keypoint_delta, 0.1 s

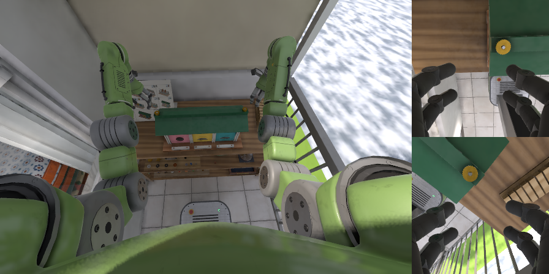R 281 530 538, 0 100 0, 70 0 72, 60, tips 18 -38 146, 18 38 146, -18 38 146, -18 -38 146. L -333 530 503, -1 100 0, 100 1 -1, 59, tips 18 38 146, 18 -37 146, -18 -38 146, -18 38 147. Base. Camera 891, 0 87 50, 100 0 0

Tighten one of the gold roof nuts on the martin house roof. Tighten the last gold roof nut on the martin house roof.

done
